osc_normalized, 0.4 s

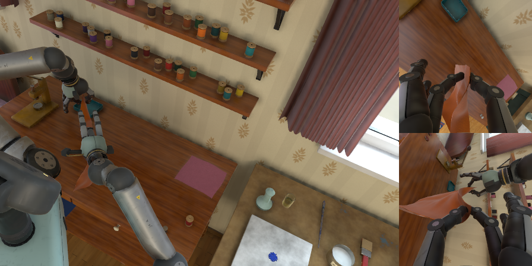R 233 378 1168, -9 94 -32, 12 33 94, 0, tips 0 -6 145, 23 78 145, 0 6 149, -23 78 145. L 240 612 1112, 24 26 -94, 97 -7 23, 0, tips 0 9 146, 23 -78 145, 0 -9 148, -23 -77 145. Camera 225 -409 2016, 33 61 -72, 93 -33 15

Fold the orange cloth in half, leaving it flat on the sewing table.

[-0.065, 0.009, -0.030, 0.018, 0.407, -0.162, 1.00, 0.000, 0.000, 0.000, 0.000, 0.000, 0.000, 0.000, 0.000, 0.000, 0.000, 0.000, 0.000, 0.021, 0.059, 0.074, 0.214, 0.021, -0.138, 1.00, 0.000, 0.000, 0.000, 0.000, 0.000, 0.000, 0.000, 0.000, 0.000, 0.000, 0.000, 0.000]
